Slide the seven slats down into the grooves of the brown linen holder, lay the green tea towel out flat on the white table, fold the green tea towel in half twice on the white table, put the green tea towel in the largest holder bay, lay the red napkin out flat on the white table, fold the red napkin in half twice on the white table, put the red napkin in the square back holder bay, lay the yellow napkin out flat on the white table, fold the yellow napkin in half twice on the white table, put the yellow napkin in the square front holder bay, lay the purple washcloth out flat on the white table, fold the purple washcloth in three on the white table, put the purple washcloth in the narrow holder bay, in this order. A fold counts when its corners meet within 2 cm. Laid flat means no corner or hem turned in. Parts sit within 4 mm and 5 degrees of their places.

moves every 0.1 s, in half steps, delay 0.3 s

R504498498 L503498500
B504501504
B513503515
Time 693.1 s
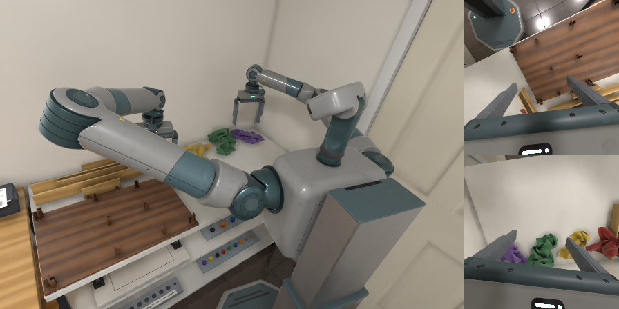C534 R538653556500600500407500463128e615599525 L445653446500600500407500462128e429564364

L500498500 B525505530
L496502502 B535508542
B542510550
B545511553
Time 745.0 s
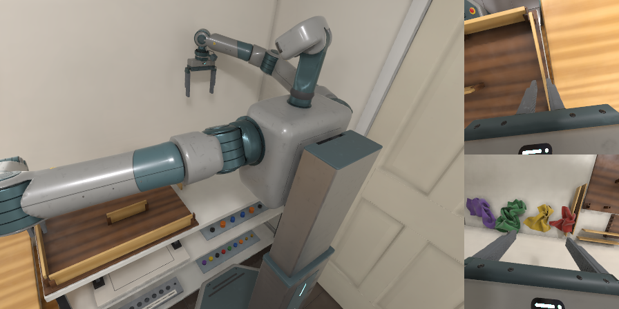C534 R473623562500600500420500440128e556570552 L359695392500600499416500445024e412593332

L504496586502542501503
L506494588502542501500
L506494585500542503497
L506494585499542502500
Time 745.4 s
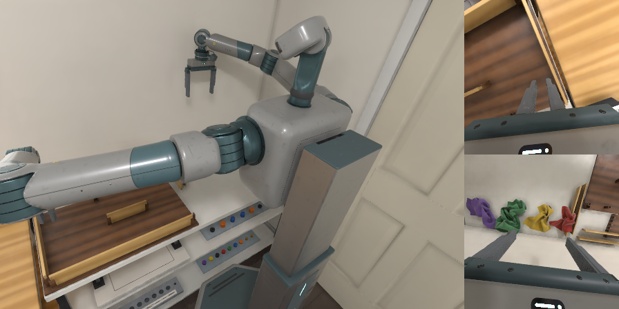C534 R473623562500600500420500440128e556570552 L359695403500600499407500463024e408596341

L506496585500542500500
L507496586500540500500
L506496588500542500500
L507494586500542500500
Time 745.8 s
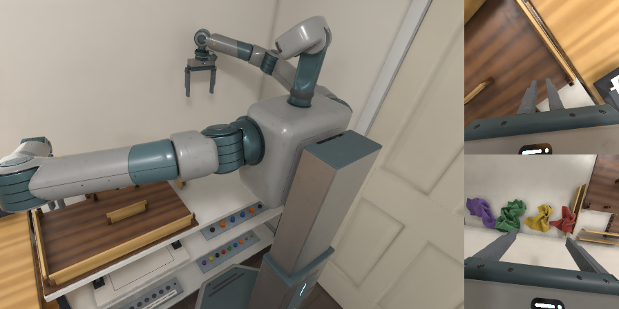C534 R473623562500600500420500440128e557569552 L359694418499600500401499487022e404599350

L507494586502542501500
L507494586502540501500
L506496585500540503503
L507496586499542502500e493508588
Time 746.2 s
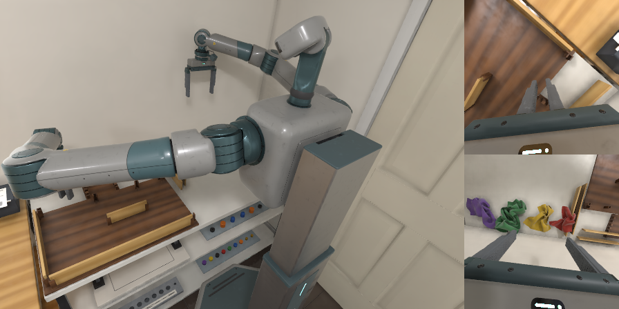C534 R473623562500600500420500440128e557569552 L360694434500600500401500515022e402602362

L506494588500542500495
L506494588500542500500
L504494586502542501500
L507496586502542501500
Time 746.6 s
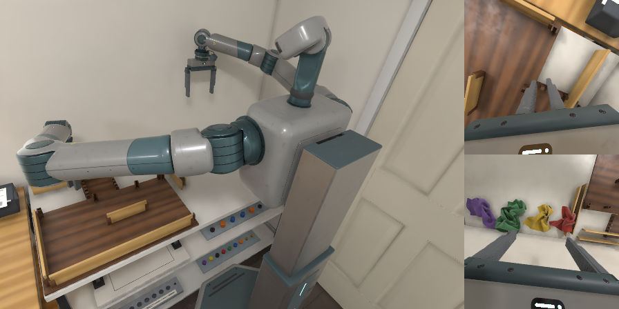C534 R473623562500600500420500440128e557569552 L360694449500600500407500538025e400604375

L507496586502542501500
L507496586499542502500
L506496585499540502500
L505500579500534503500
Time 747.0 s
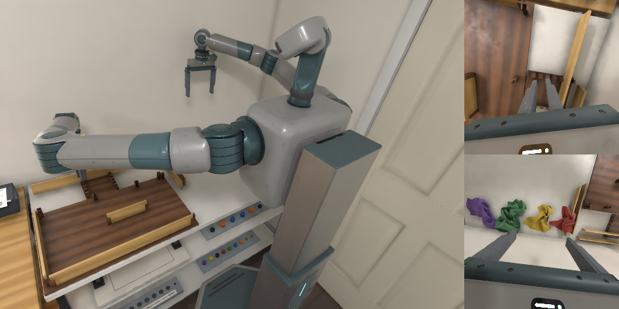C534 R473623562500600500420500440128e557569552 L360693464500600500420500559021e400605389

L505504572502528501500
L504512561502518501500
L504516551502510501500
L505518536
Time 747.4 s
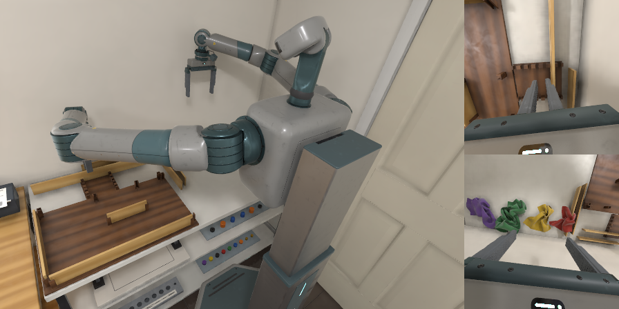C534 R473623562500600500420500440128e557569552 L361694478500600500435500576021e402607404

L505514524
L503506512
hold
hold
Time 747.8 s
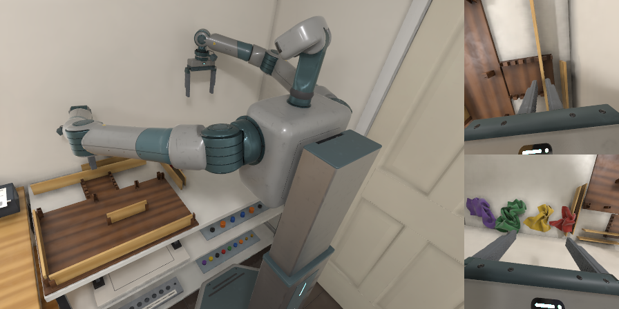C534 R473623562500600500420500440128e557569552 L361696486500600500440500580021e405609414

hold
L504506498
L504518498
L503532500
L501542498e519520535
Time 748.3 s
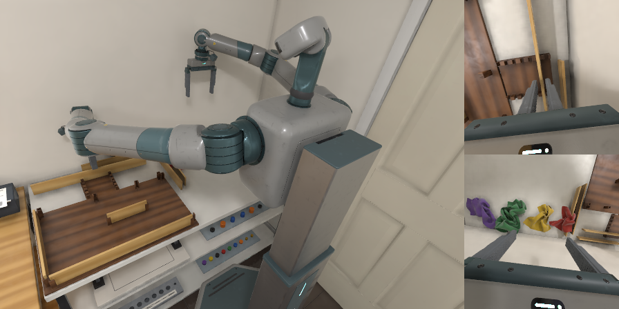C534 R473623562500600500420500440128e557569552 L361698487500600501440499580021e406610417

L501540498e519520535
L503530500e515518529
L504518498499500502500e513516523
Le508510519
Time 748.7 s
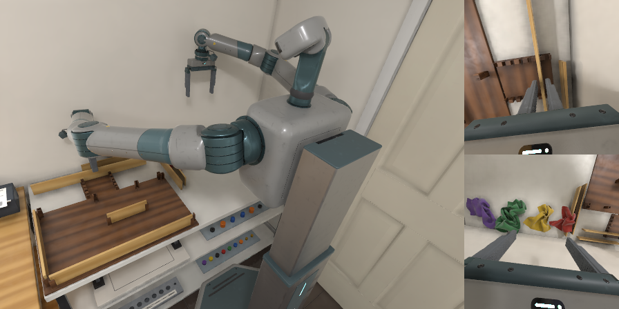C534 R473623562500600500420500440128e557569552 L361702487500600500440500580021e407612418

hold
hold
hold
hold
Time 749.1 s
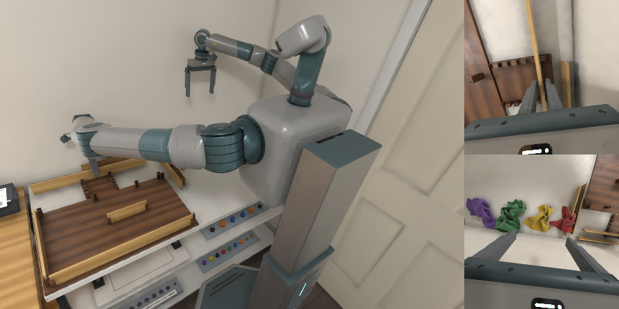C534 R473623562500600500420500440128e557569552 L361707487500600500440500580021e408614420

L504496498500500500479
hold
hold
hold
hold
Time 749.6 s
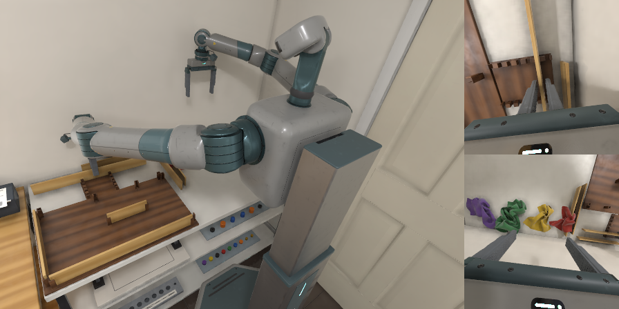C534 R473623562500600500420500440128e557569552 L360707487499600500440500580013e408614420

hold
L504488498
L504478498
L503462500
L503448500
L504434498
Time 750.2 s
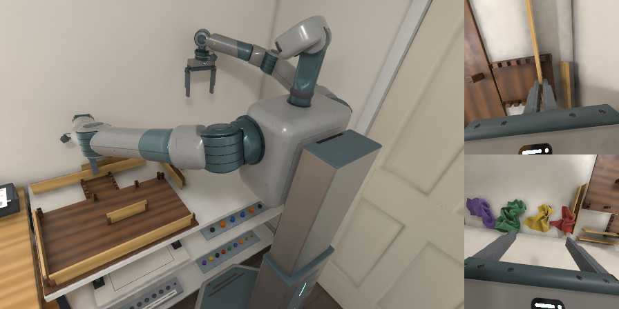C534 R473623562500600500420500440128e557569552 L361707487500600500440500580007e408614420

L505430496
L514436488
L524448475
L539464459
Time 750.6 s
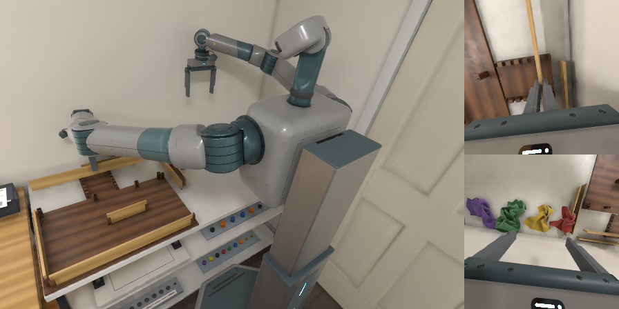C534 R473623562500600500420500440128e557569552 L360700487499600500440500580007e406610418

L551478443e478484423
L559488432
L564492426
L565494424
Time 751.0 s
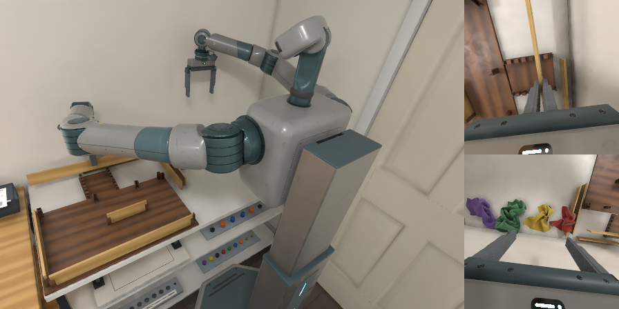C534 R473623562500600500420500440128e557569552 L363691484499600500440499580007e403606410

L565494424
L563498427
L559500432
L547506445
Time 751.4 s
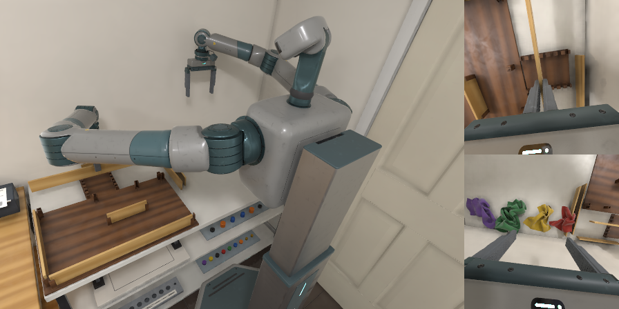C534 R473623562500600500420500440128e557569552 L372690475498600500440499580007e400604393

L533510460e500498470
L521516476
L513518487
L508516493
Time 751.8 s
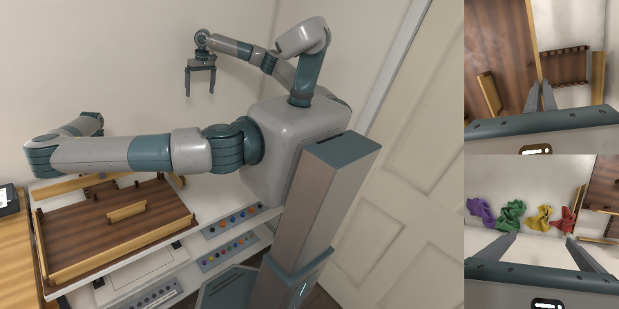C534 R473623562500600500420500440128e557570552 L383690462499600500440499580007e399603380

L506510495
L505504496
hold
hold
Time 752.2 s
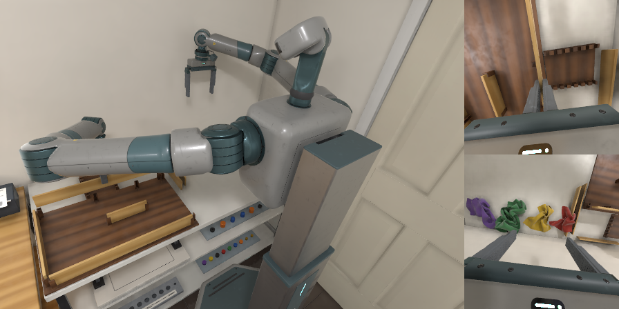C534 R473623562500600500420500440128e556570552 L385693459499600500440500580007e400603378

hold
L502498501
L502500501
L503502500
L503504500
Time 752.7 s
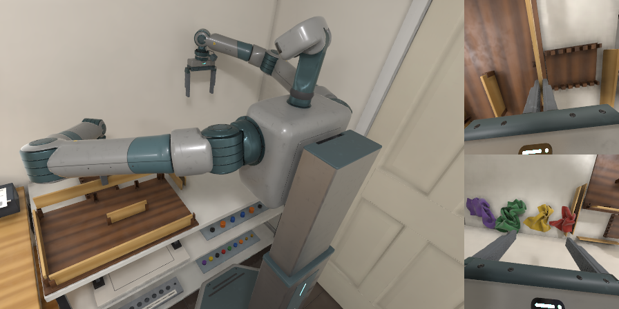C534 R473623562500600500420500440128e556570552 L385695458500600500440500580007e400604377

L503504500
L503506500
L503506500
L503506500
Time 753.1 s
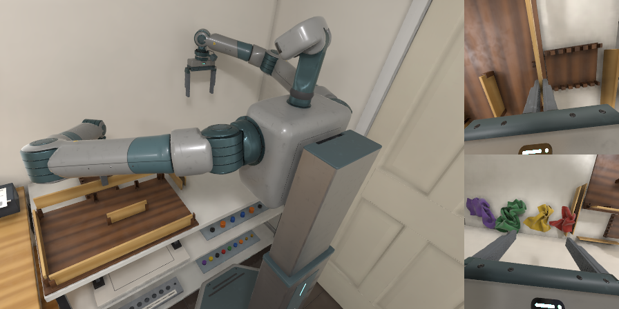C534 R473623562500600500420500440128e556570552 L385696458500600500440500580007e400604378

L503506500
L503506500
hold
L503500500
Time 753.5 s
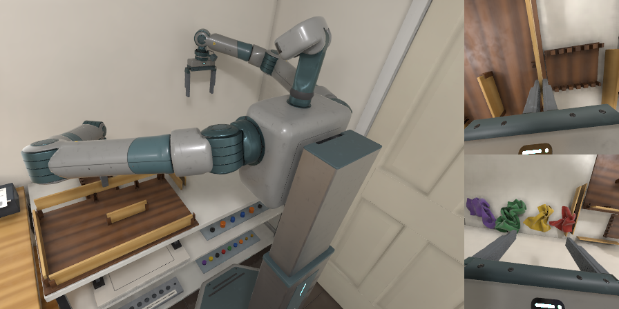C534 R473623562500600500420500440128e556570552 L385697459500600500440500580007e400605378

hold
hold
L503506500
L503514500
L503520500
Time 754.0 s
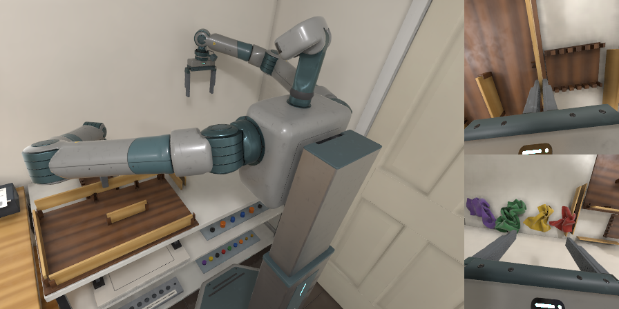C534 R473623562500600500420500440128e556570552 L385698459500600500440500580007e400605378

L503520500
L503520500
L504520498
L504516498
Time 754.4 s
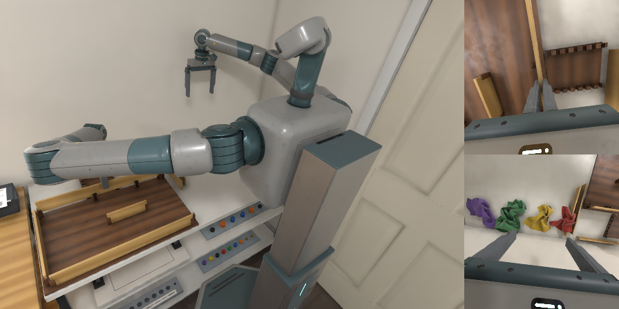C534 R473623562500600500420500440128e556570552 L385701459500600500440500580007e400606379

L503512500
L503508500
L503506500
hold
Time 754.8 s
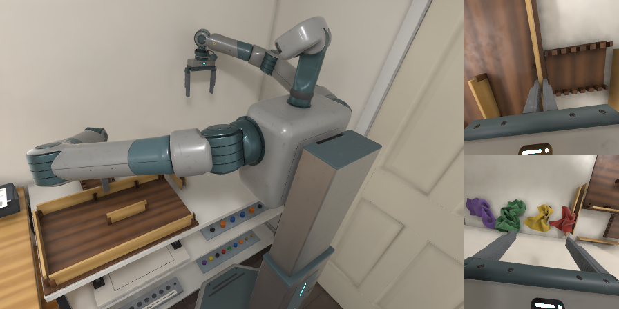C534 R473623562500600500420500440128e556570552 L385705458500600500440500580007e400608379

hold
L503500500500500500508
hold
L503502500500500500514
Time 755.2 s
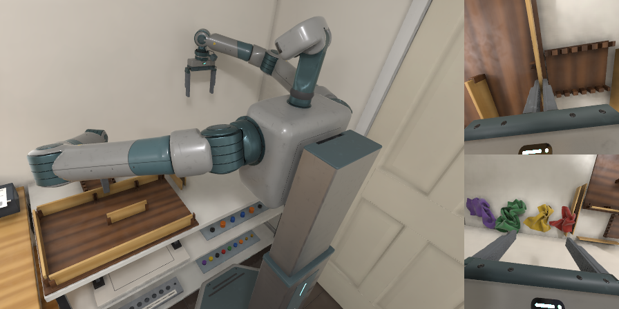C534 R473623562500600500420500440128e556570552 L385706459499600500440500580007e401609380

L503502500500500500506
hold
hold
L504494498502500501506
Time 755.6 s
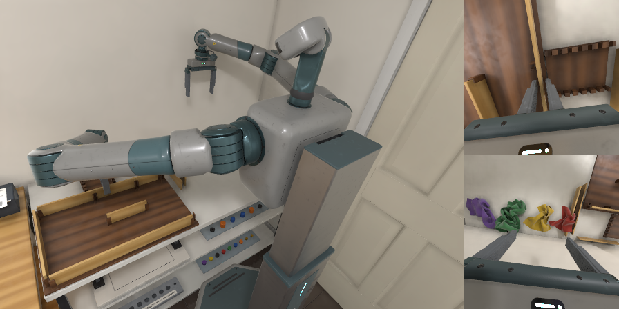C534 R473623562500600500420500440128e556570552 L385706459500600500440500580021e401609380

L503490500
L503484500
L503468500
L501452498
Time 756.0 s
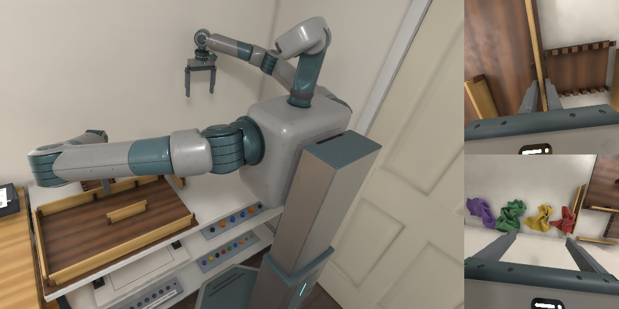C534 R473623562500600500420500440128e556570552 L385706459499600500440499580020e401609380

L500446500
L503452500
L503468500
L503482500
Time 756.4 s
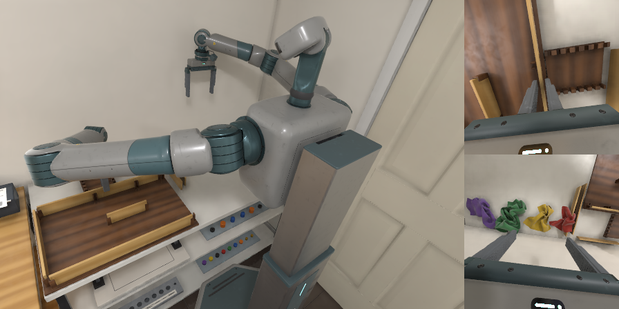C534 R473623562500600500420500440128e556570552 L385701459499600501440499580020e400608378

hold
hold
L503498500
hold
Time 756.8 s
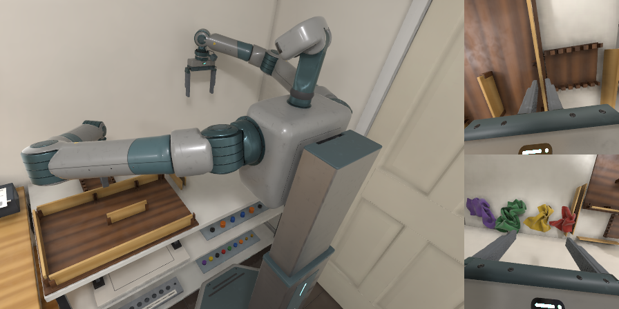C534 R473623562500600500420500440128e556570552 L385696459499600501440499580020e400605377

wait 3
L503498500
hold
hold
L502496514502500501500e500496520
L500494530505500504505
L496492558508500506500
L492494580513500510500
L489490597516500512500
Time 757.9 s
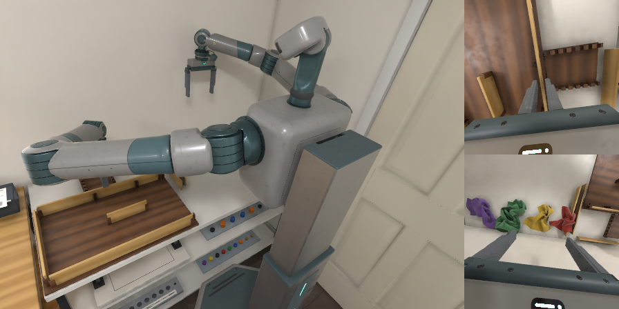C534 R473623562500600500420500440128e556569552 L385697459499600501440499580020e400605378

L487488606517500513500
L486488610519500515500
L487488613519500515505
L487488613519500515500e509510574
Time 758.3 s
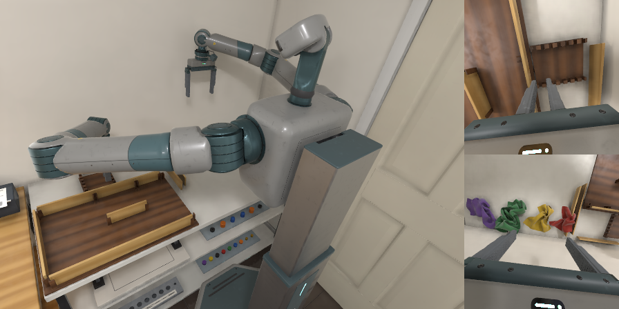C534 R473623562500600500420500440128e557569552 L383696471495600507440492579025e400606385

L487488613519500515500e512510577
L486490607519500515500e514510574
L488492601517500513500
L487500583514500511500
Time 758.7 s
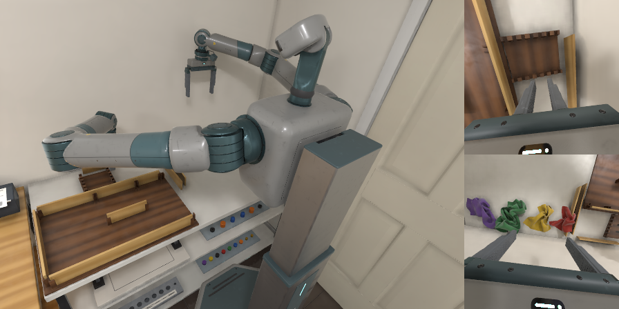C534 R473623562500600500420500440128e557569552 L380694490487598517441479578030e401608396

L489508564510500510500
L489516544506500505503
L490520530
L491518518502500501497
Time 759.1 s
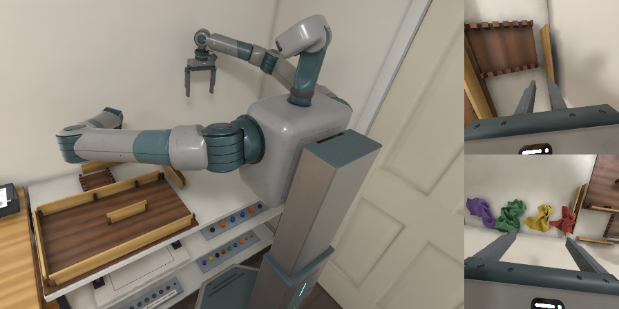C534 R473623562500600500420500440128e557569552 L378694507480595526443468575030e403609407

L494514511
hold
L500500503
hold
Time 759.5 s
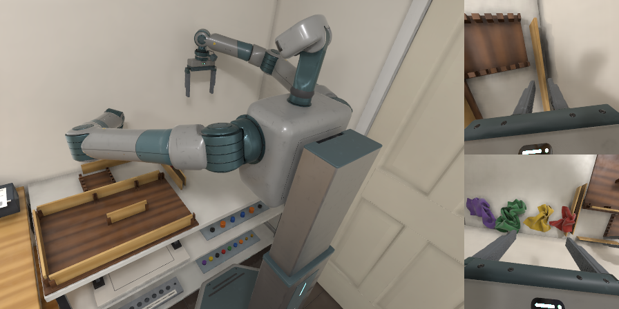C534 R473623562500600500420500440128e557569552 L375697513479594528444465575029e405612413

hold
hold
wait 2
L500508503
L498520506
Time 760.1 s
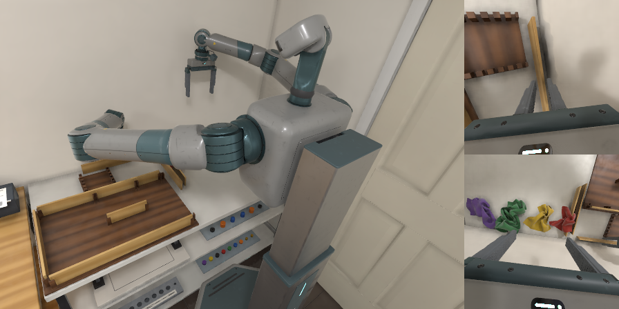C534 R473623562500600500420500440128e557569552 L374698514478593528444464575028e406613414

L496530509
L494532511
L494532511
L497532510502500501495
L500522503
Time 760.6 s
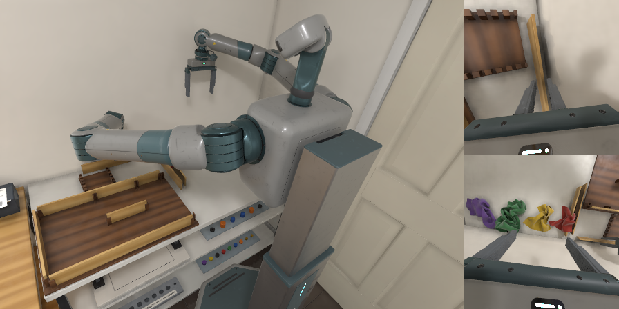C534 R473623562500600500420500440128e557569552 L374701515478593528444464575028e407614416

L502512497502500501496
L508504493
L509502492499500502495
L509500492
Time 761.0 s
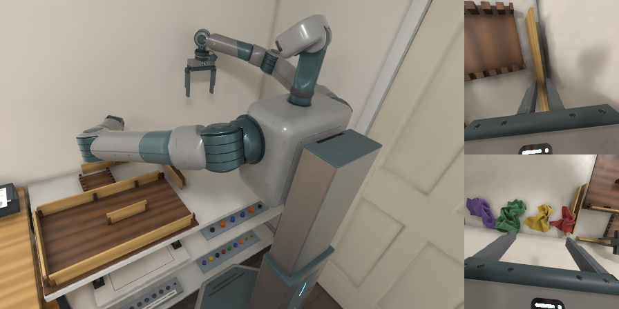C534 R473623562500600500420500440128e557569552 L373707517478593529444464575023e409618419

L507500490500500500497
L506500492
L506500492
L506498495
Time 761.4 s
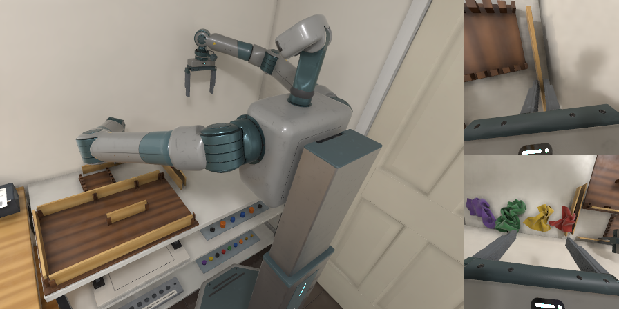C534 R473623562500600500420500440128e557569552 L373708516478593528444464575014e409618418

L506498495
hold
L505498496500500500503
hold
